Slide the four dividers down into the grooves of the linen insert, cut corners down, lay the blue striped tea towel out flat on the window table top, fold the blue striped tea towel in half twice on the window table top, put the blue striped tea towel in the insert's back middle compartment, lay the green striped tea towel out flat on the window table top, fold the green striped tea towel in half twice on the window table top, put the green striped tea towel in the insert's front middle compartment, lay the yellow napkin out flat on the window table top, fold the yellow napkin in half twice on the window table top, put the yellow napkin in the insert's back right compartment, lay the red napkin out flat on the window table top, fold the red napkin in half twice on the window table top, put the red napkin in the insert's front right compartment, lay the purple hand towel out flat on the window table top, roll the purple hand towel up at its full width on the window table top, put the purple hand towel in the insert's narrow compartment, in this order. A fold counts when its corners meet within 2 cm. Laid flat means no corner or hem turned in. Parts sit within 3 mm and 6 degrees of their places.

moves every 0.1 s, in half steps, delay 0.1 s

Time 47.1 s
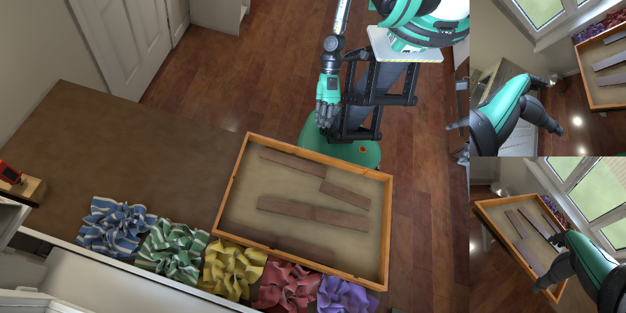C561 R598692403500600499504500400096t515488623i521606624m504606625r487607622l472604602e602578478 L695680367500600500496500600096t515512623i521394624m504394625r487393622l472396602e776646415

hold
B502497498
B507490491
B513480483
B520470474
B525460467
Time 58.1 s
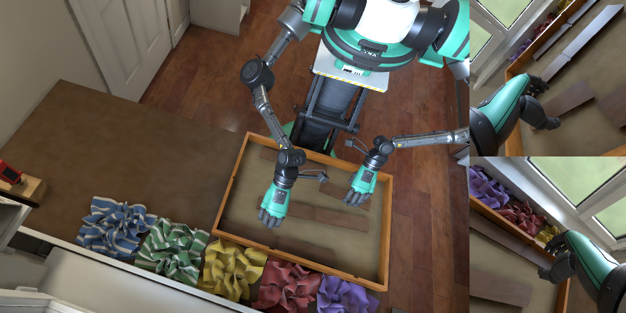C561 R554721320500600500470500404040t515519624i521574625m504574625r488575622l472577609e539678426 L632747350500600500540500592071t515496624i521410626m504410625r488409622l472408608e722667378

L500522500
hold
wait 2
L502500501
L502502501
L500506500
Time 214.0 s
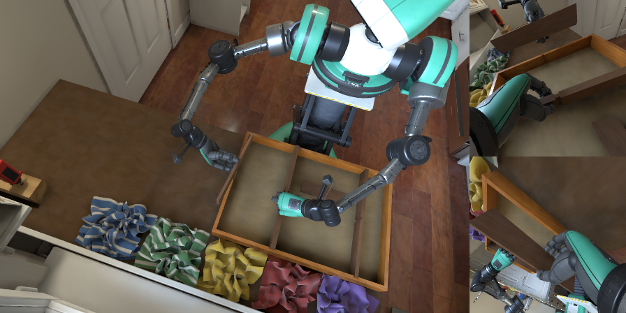C561 R523724365595500469500600500044t515514625i521573625m504572625r488569622l473568609e510690460 L569745342504595532597505475010t515465624i523441625m507440625r490457556l478458551e658688362

L502500501
L501502502
L501502502
L500502500
L500504500
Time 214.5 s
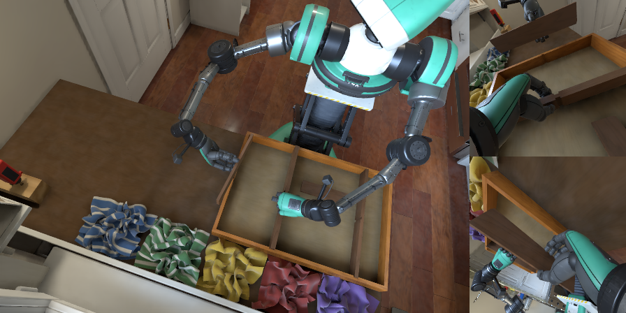C561 R523724365595500469500600500044t515514625i521573625m504573625r488569622l473568609e510690460 L569746342504595532597505475010t515465624i523441625m507440625r490457556l478458551e658688363

L499504502
L499502502
L499502502
L499502502t503470486m499515493
L499504502
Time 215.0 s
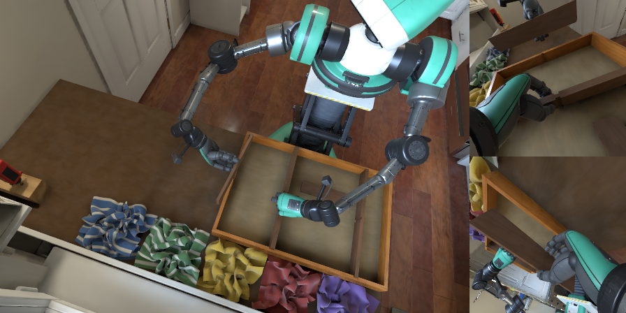C561 R523724365595500469500600500044t515514625i521573625m504573625r488569622l473568609e510690460 L569747342504595532597505475010t515465624i523441625m507440625r490457556l478458551e658689363

L499504502
L500504500
L500504500
Rt500531493 L499504502
L501504502
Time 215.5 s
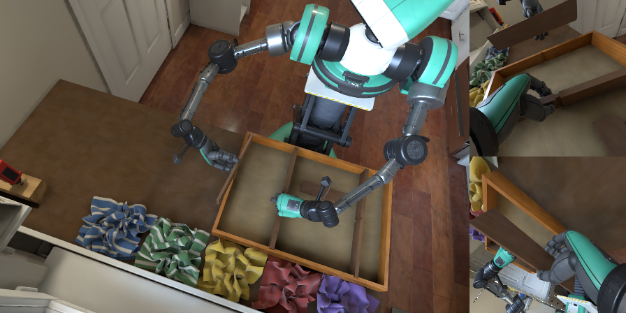C561 R523724365595500469500600500044t515514625i521573625m504573625r488569622l473568609e510690460 L569749342504595532597505475010t515465624i523441625m507440625r490457556l478458551e657689364

L501506502
L499508502
L499510502
Rt504530493i500481495m500492497r500498500 L500498500
hold
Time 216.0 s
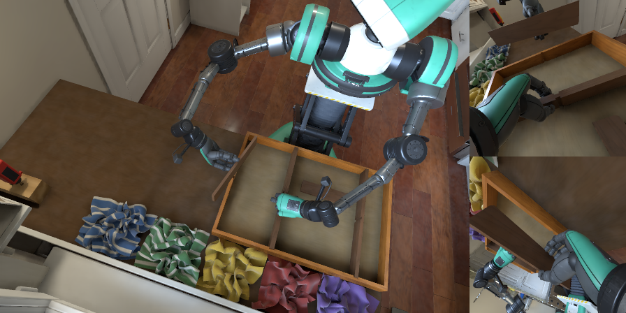C561 R523724365595500469500600500039t512518624i521570625m504574626r488566621l473568609e510690460 L569749342503595532597505475010t515465624i523441625m507440625r490457556l478458551e656689364

Rt504520494i500492499m500493499r500501500l500504500
hold
Rt501506498
Rt501506498
Rt499482506i500509503m500504502r500500501l500497500
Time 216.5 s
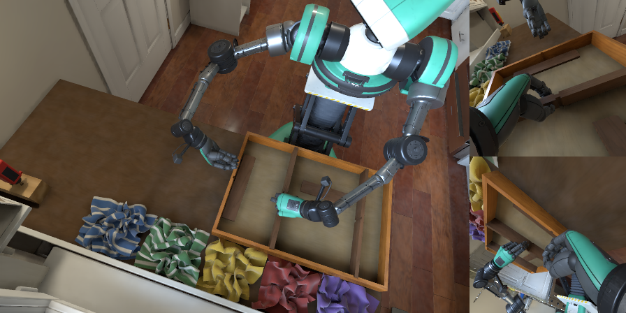C561 R523724365595500469500600500000t516546618i521556623m504562623r488566621l473572609e510690460 L569749342504595532597505475010t515465624i523441625m507440625r490457556l478458551e657689364

Rt499478507i500513503m500508503r500503501l500500499
Ri500511502m500507502l500501500
Rr500503500
Rt500497500
L501500502t502481493i499509497m499509496
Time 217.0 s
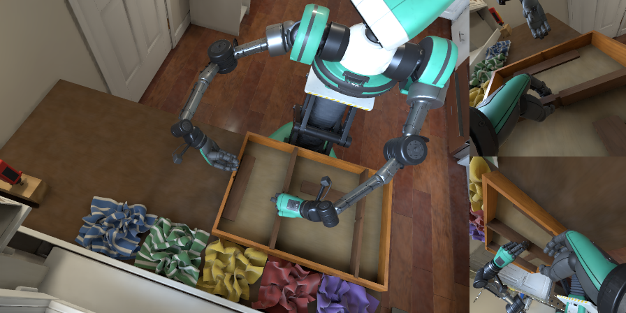C561 R523724365595500469500600500029t515525625i521569625m504569626r488569622l473572609e510690460 L569749342504595532597505475010t515465624i523441625m507440625r490457556l478458551e657689364

Lt500497499i500502499m500502499
Lt500501500i500499500m500499500
Lt500501500i500499500m500499500
Lt500501500i500498500m500498500
Lt500502500i500498500m500498500
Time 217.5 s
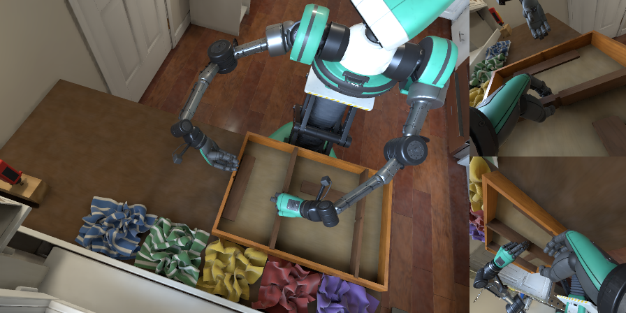C561 R523724365595500469500600500030t515524624i521569625m504570626r488570622l473572609e510690460 L569749342504595532597505475015t514468624i524439625m507438625r490457556l478458551e657690363

Lt500508500i500493500m500493500r500502502l500501502
Lt501513500i500488500m500488500r500503504l500501503
Lt501515500i500484500m500485500r500502506l501502505
Li500489500m499490500r500501505l500501503
Ll500500503
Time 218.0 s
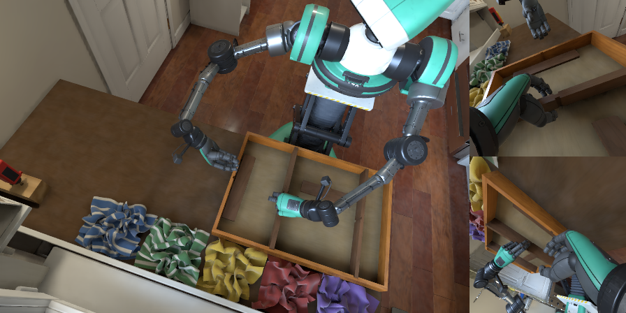C561 R523724365595500469500600500030t515524624i521569625m504570626r488570622l473572609e510690460 L569749342504595532597505475044t515482624i524423626m507423625r490460561l478460555e657690363

Lr500500502l500500502
Lr500500503
Lr500500503l501501502
Lr500500503l501501502
hold
Lr500499502
hold
L500502500
hold
R500500500
L500494500500500500500
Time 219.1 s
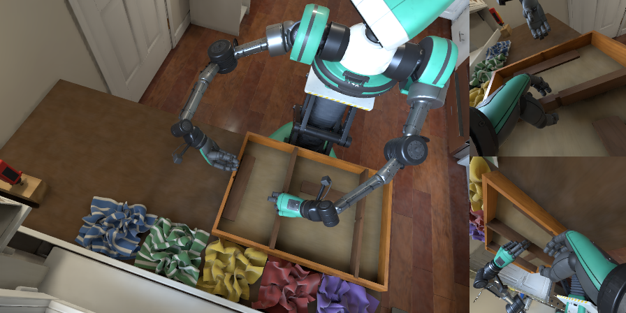C561 R523724365595500469500600500030t515524624i521569625m504570626r488570622l473572609e510690460 L569749342503595532597505475050t515486624i524421625m506421625r490460567l479461560e657690363

L502478501498500499500r499500500
L502454501494500500500r500500499
L506432500489500501500
L510420501487502502500
L518420501483502501500e549462474
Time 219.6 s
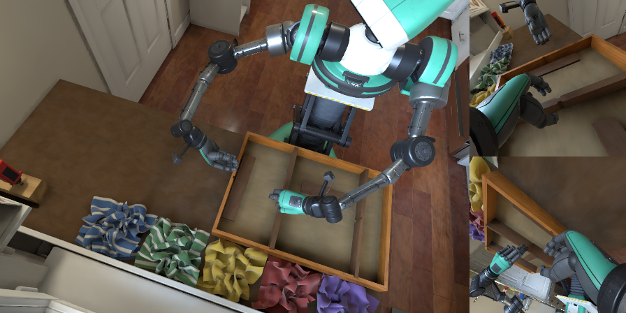C561 R523724365595500469500600500030t515524624i521569625m504570626r488570622l473572609e510690460 L569740342503596528597504475050t515486624i524421625m506421625r490459567l479461560e662687361

L525422499482504503500e550458477
L530424496481504503500
L531424494481506503500
L528424496481506503500
L526430497482506503500
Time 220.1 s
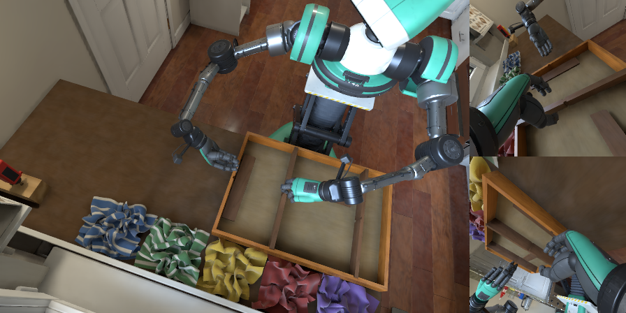C561 R523724365595500469500600500030t515524624i521569625m504570626r488570622l473572609e510690460 L575721340501599511596502471050t515486624i524421625m506421625r490459567l479461560e675677355

L521446498487504502500
L517464499492502500500
hold
L502494501
L500500500500500500500
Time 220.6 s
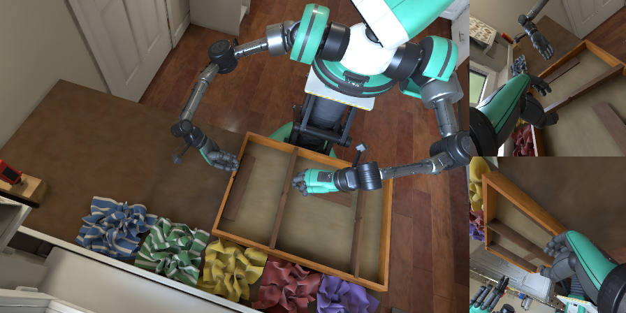C561 R523724365595500469500600500030t515524624i521569625m504570626r488570622l473572609e510690460 L580709339500600500595500468050t515486624i524421625m506421625r490459567l479461560e681672354

hold
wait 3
Lt500502500i500497500m500499500
Lt500509501i499490501m500493501r500503508l500501503
Lt500518501i498481501m499484501r499494533l501502520
Lt500522499i498480499m498478500r496462552l498483543
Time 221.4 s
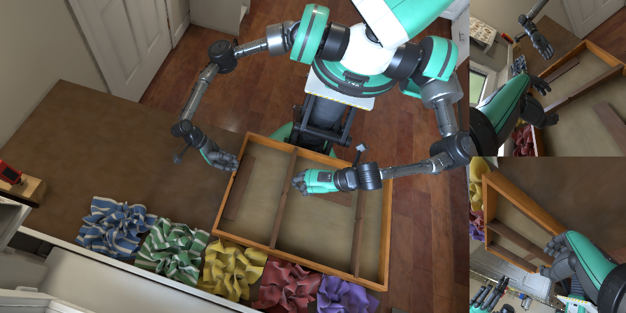C561 R523724365595500469500600500030t515524624i521569625m504570626r488570622l473572609e510690460 L580709339500600500595500468056t515489625i524416626m506418626r490461569l479461560e681672354

Lt500517497i498489498m498481499r498437542l493446541
Li499494498r499450520l492441521
Lr500470501l495456498
Lt500501500r500487498l499481493
Ll500492496
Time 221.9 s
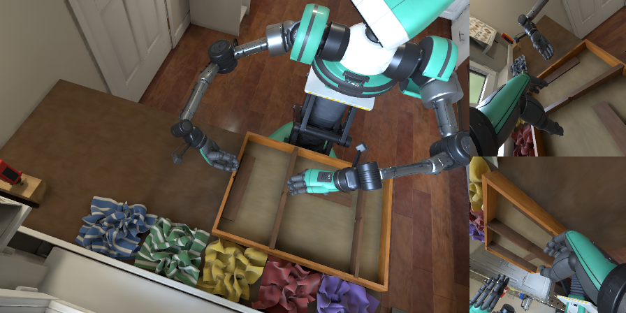C561 R523724365595500469500600500030t515524624i521569625m504570626r488570622l473572609e510690460 L580709339500600500595500468096t515512623i521398625m504394625r488400623l472404606e681672354

Li500497499
Lt500494502i500501500m500502500r500501500l500502501
R511500497 L500498500t500488502i500507501m500507500r500507500l501508504
R524500494 L502496501t500489501i500513501m500512500r500512500l501508504
R538500490 L504494501t500489500i500512500m500512500r500511500l500507503
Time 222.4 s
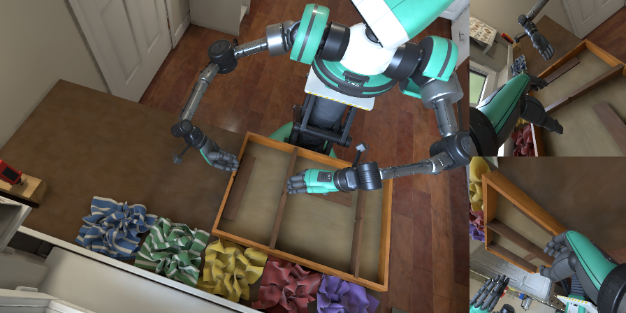C561 R524724365595500469500600500030t515524624i521569625m504570626r488570622l473572609e510690460 L580709339500600500595500468088t515504625i521402626m504399625r488398622l472402606e681672354

R547498486 L504492499t500491499i500510499m500512500r500511500l500509503
R561498482 L504490499t500490500i500510500m500512500r500512500l500509502
R569500478 L506490500t500495500i500505500m500512500r500512500l500508501
R574500475 L506490500t500495500i500505500m500505500r500505500l500506500
R574500475 L504490499i500504500m500504500r500504500
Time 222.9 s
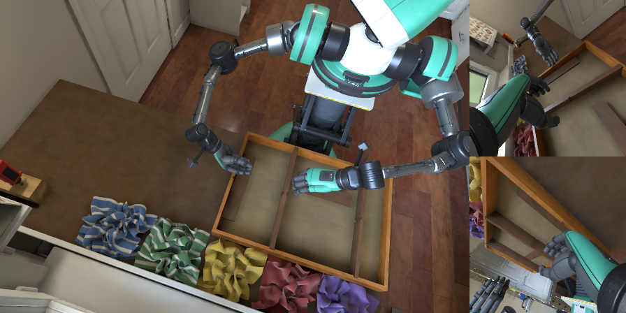C561 R537724361595500469500600500030t515524624i521569625m504570626r488570622l473572609e511691460 L581707339500600500595500468058t515491625i521417626m504417625r488416622l472415609e682671354

R575498478 L504488499t500497500i500503500
R574496480 L504488499m500501500
R574496480 L506488500t500493499i500504499m500502499
R572498479 L506490500t499500500i500501500m500500499
R572500479 L506490500t499500500i500499500m500499500
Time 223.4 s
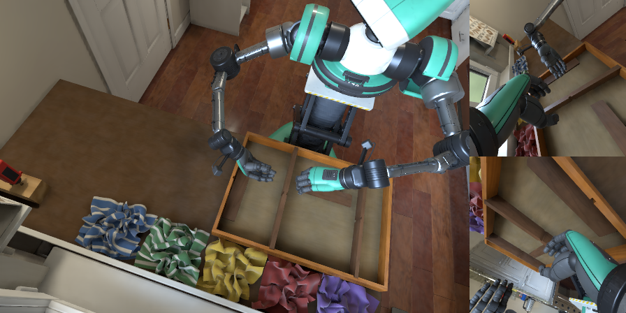C561 R556724355595500469500600500030t515524624i521569625m504570626r488570622l473572609e513695456 L582704339500600500595500468049t515486624i521422625m504421625r488420622l472418609e683670354

R574498481 L504490499t500501500
R576496482 L504488499e504488499
R576494482 L507488498
R567498484 L507488498m500501500
R554500484e509508476 L506492500
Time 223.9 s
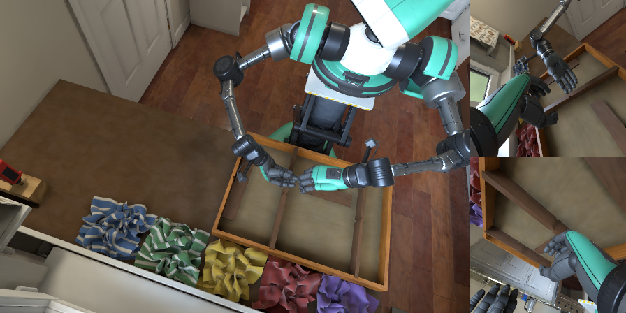C561 R575723350595500469500600500030t515524624i521569625m504570626r488570622l473572609e517700450 L584701339500600500595500468050t515485624i521421625m504420625r488420622l472418609e684668353

R541500489
R529498494 L502496501
R515498498
hold
R500500500
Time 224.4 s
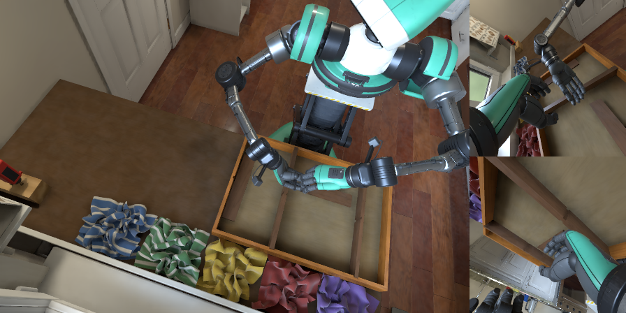C561 R585723347595500469500600500030t515524624i521569625m504570626r488570622l473572609e519702446 L585700338500600500595500468049t515485624i521421625m504421625r488420622l472418609e685668353

R500500500
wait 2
R492498500501498504500 L502498501
R481498501503494511500 L506498500500498500500
R471496500503488518500 L511496499500496500500
R463496498502486521500 L515496500500494500500
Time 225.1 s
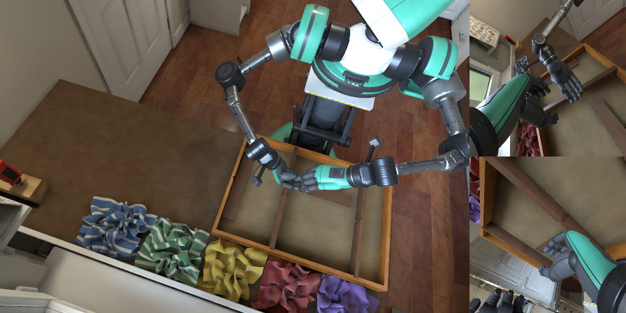C561 R582724347596507473493600501030t515524624i521569625m504570626r488570622l473572609e518700444 L586700338500600500595500469049t515485624i521421625m504421625r488420622l472418609e686668353

R457494498501482525500 L517496499500494500500
R451492498503480528500 L519496499500494500500
R447490497504478530500 L519498497500494500500
R447490495504478530500 L519498497500494500500
R451494497501480532500 L519498497500494500500
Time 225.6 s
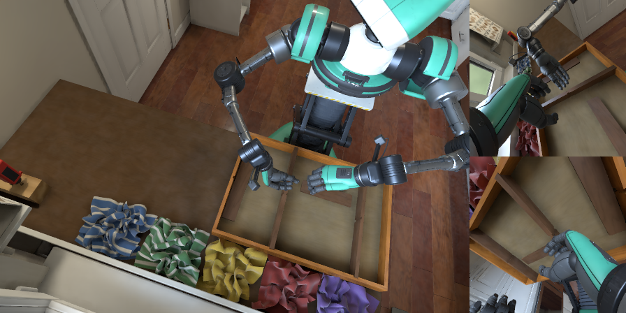C561 R570723347595529489471596500030t515524624i521569625m504570626r488570622l473572609e517695438 L590699338500600500597500474049t515485624i521421625m504421625r488420622l472418609e690668354

R453494497501480532500 L521496500500494500500
R455494498500480531500 L521496500500494500500
R456492494498480530500 L521496498500494500500
R461496491495480532500 L521496498500494500500
R462498489495482532500 L521498500500494500500
